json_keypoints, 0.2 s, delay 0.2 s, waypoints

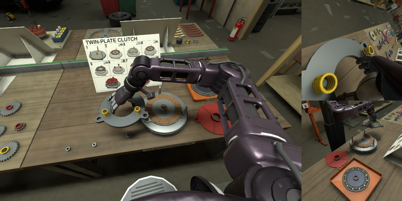R 445 6 1004, 19 -12 -97, -15 98 -15, 77, tips 18 18 107, 20 105 93, 4 109 102, -13 102 97, -32 104 71. Base. Head -13 52. Camera 128 -19 1432, 60 -14 -79, -23 -97 0
{"arm": {"points": [421.6, 20.9, 1120.6, 451.5, -40.9, 1010.9, 437.5, 53.6, 996.4], "thumb": [17.5, 18.1, 107.1], "index": [20.1, 105.4, 93.3], "middle": [3.8, 109.1, 102.3], "ring": [-12.8, 102.1, 97.4], "little": [-32.3, 103.9, 71.0]}, "base": [0.0, 0.0, 0.000], "head": [-0.231, 0.907]}

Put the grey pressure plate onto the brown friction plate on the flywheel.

{"arm": {"points": [426.7, -34.7, 1127.1, 453.1, -96.9, 1015.9, 442.0, 2.3, 1003.2], "thumb": [21.3, -29.2, 92.3], "index": [22.2, 119.5, 81.5], "middle": [3.5, 124.0, 90.8], "ring": [-22.9, 116.7, 86.0], "little": [-31.7, 103.5, 71.0]}, "base": [0.0, 0.2, 0.000]}
